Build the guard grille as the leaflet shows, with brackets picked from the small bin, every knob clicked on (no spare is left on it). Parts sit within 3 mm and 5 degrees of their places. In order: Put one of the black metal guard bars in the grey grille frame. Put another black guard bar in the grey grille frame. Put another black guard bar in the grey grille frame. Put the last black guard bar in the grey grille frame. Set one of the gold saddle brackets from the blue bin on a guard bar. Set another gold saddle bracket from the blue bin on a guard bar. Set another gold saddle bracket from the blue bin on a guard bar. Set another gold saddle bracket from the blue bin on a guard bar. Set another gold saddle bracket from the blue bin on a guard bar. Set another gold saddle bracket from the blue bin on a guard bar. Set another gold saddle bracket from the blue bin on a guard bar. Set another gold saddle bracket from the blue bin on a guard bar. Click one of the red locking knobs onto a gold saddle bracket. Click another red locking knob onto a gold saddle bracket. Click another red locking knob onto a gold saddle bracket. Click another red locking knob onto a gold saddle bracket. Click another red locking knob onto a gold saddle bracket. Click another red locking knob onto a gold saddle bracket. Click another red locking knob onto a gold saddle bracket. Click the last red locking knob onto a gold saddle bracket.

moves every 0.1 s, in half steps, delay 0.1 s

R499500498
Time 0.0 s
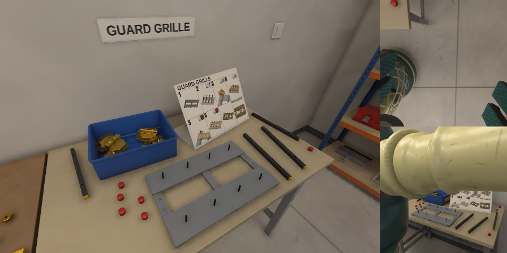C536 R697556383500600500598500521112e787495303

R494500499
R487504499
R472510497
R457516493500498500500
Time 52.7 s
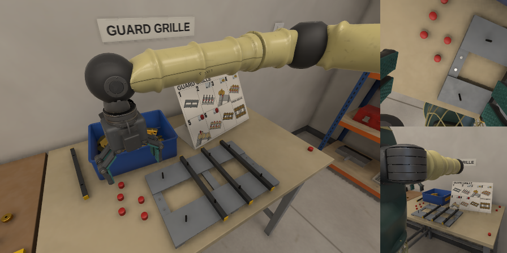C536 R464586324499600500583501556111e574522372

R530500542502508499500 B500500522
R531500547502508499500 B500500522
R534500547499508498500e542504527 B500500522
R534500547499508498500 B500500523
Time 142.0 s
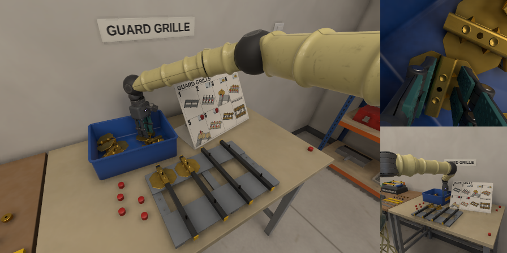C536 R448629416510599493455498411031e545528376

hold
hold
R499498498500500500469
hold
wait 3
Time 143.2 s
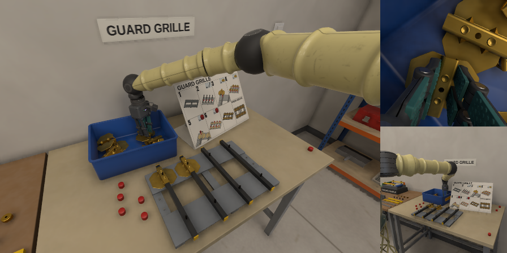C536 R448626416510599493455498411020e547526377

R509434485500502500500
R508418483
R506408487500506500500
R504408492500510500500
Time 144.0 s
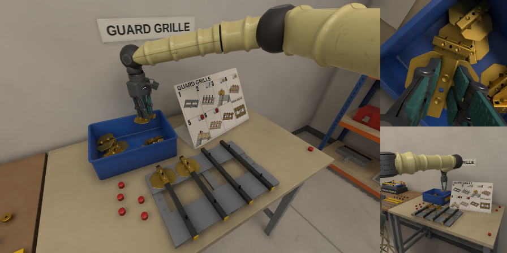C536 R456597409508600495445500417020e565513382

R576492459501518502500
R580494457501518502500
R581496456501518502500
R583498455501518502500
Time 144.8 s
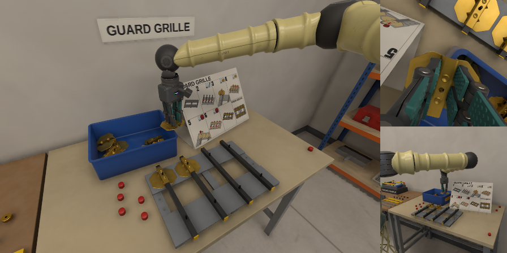C536 R488596392503600497425500433020e605512381

R580500457501518502500
R580504457503518501500
R573516462503516501500
R565528464501512502500
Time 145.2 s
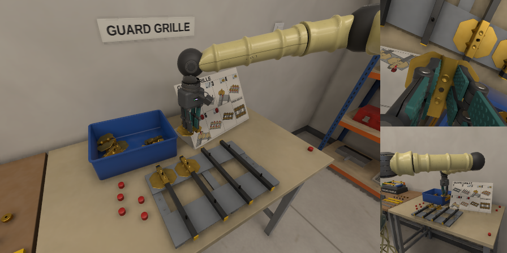C536 R505597383501600499417500444020e623512376

R559542466500510500500
R556550468500508500500
R548558471500506500500
R539560479501504502500e519496492
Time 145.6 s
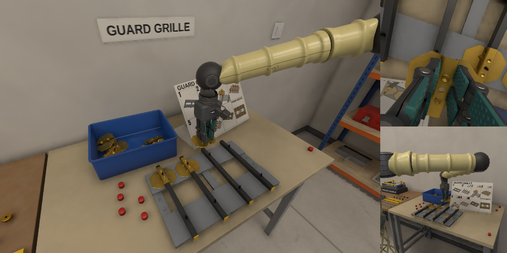C536 R518607377500600500413500450020e633513372

R523558487
R508552497500502500500
R501538502
R500522500
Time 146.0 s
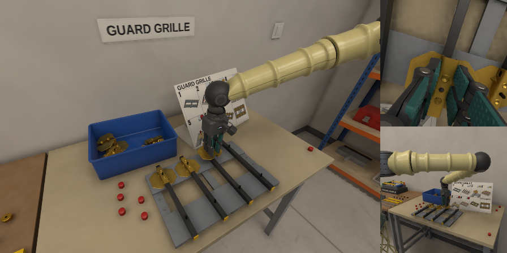C536 R522620375501600500412500452020e631513373

hold
hold
R501498497
R501498497
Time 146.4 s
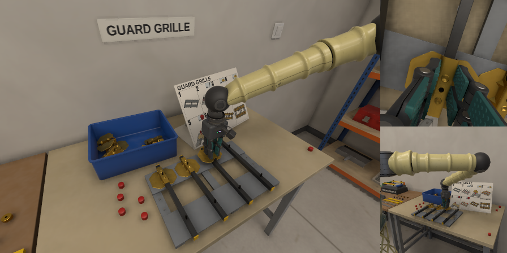C536 R522621375500600500412500452020e631513373

hold
hold
hold
R502500499
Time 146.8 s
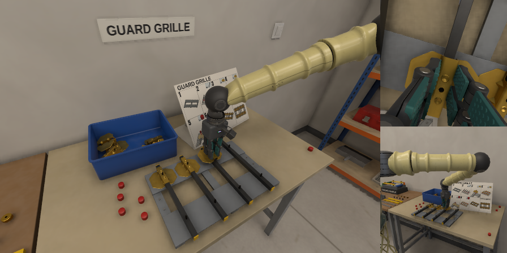C536 R522621375500600500412500452020e631513373

R502502499
R502504499
R499504498
R499506498
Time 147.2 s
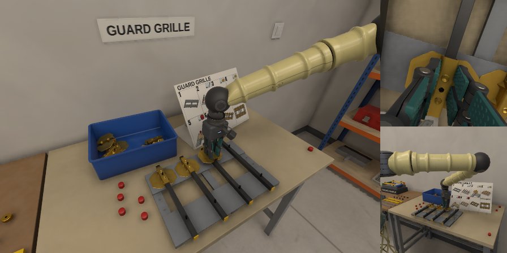C536 R523622375500600500412500452020e631513373

R498506501
R498506501
R499504498
R501506497
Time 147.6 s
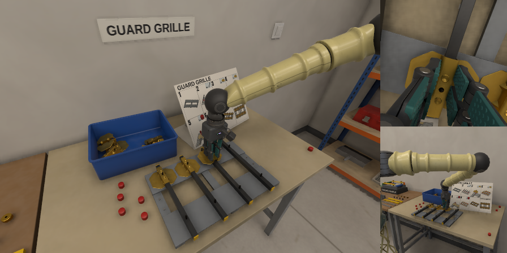C536 R522624375500600500412500452020e630513373

R501506497
R501508497
R501508497
R501508497
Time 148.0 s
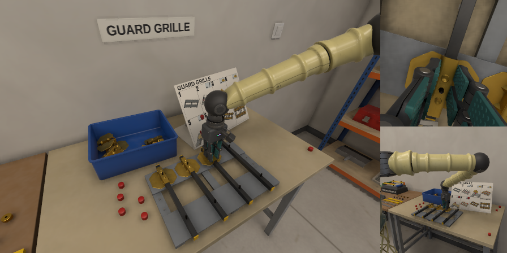C536 R522626375500600500412500452020e629514374

R501506497
R501506497
hold
R502504499
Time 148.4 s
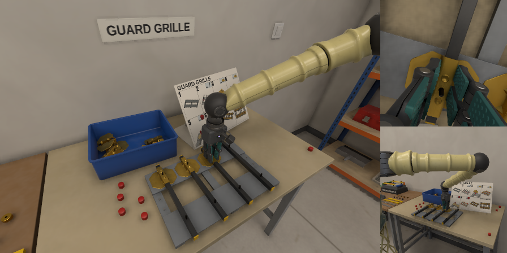C536 R522627375501600500412501452020e628514374

R502506499
hold
R500498500500500500500
R502498499
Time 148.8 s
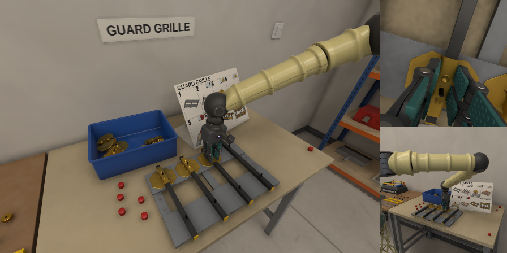C536 R522627375501600499412501452020e628514374

hold
R501498497
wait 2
R501500497501500502516
hold
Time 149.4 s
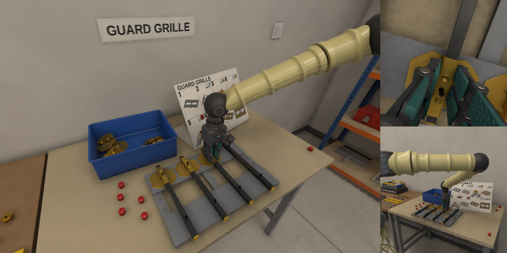C536 R522627375501600500412500452020e629514374

hold
hold
hold
hold
R500490500
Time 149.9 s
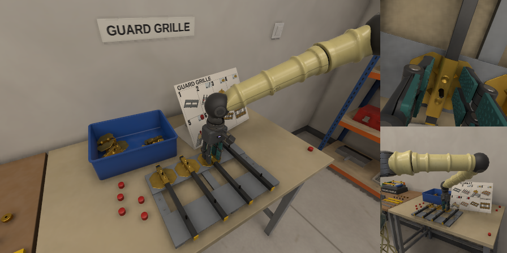C536 R523627375500600500412500452036e629514374

R500482500500498500505
R499466498
R496452498500500500504
R496438498500496500500
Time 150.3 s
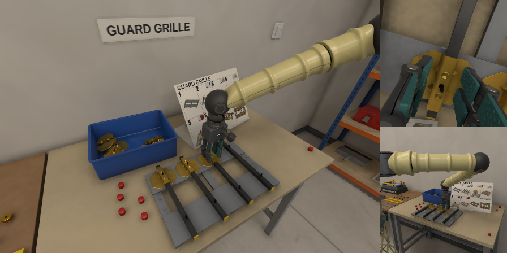C536 R522622375500600500413500451041e632513373

R494430499498488501500
R492428505498478501500
R484430513498468504500
R478440514496464505500
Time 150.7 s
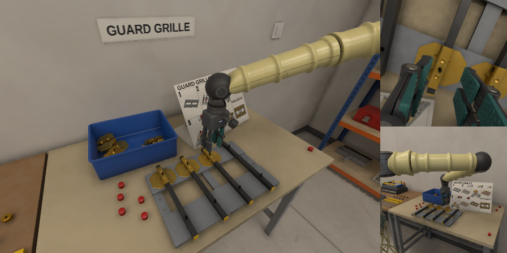C536 R521607376498600499419498441040e636512371

R470448517495464503500
R467464519497464502500
R462478523498464504503
R460488524498464504500
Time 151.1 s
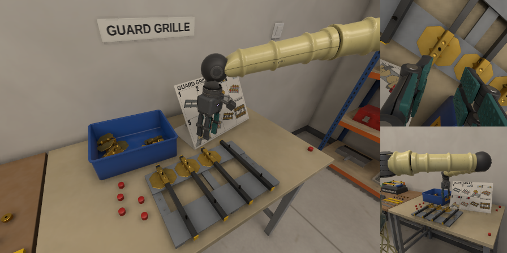C536 R515598380496600495439494421040e633512373

R458494523496464505497
R456498524496464505500
R456500524498466504497
R456500524499466506500
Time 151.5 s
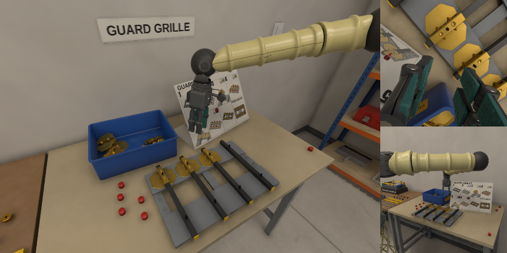C536 R506597386495599491462490408038e623512376

R457500526497464507500
R459500522496464505500
R459500522498464504500
R459500522499464506500
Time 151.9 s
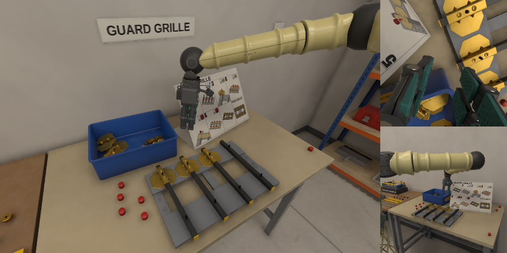C536 R495597392494599487493486401038e613511379

R461498521499466506503
R461498521498466504500
R462498523496464505496e454504506
R460498524496464505500
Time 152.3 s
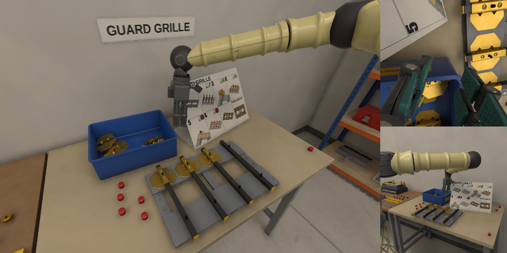C536 R488597396495598483516484403041e603511381

R459498525499464506500
R457496526499464506500
R457498526498466504500
R456498524498466504500
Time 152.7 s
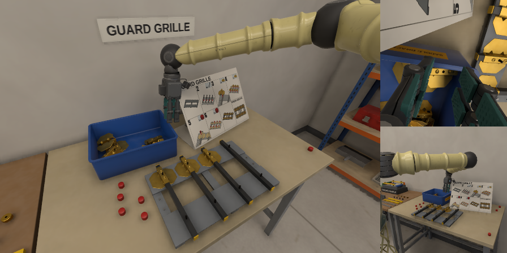C536 R479597402496598479542483411036e591511382

R456496524498464504500
R458498523499464506503e442512500
R458502520499466506497
R460522519498468504500
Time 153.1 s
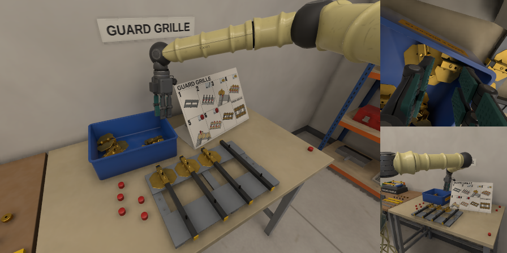C536 R468597409499597476567483428034e579512383

R461542516498468504500
R467560512498472504500
R476566504499478503500
R488560496501488502500
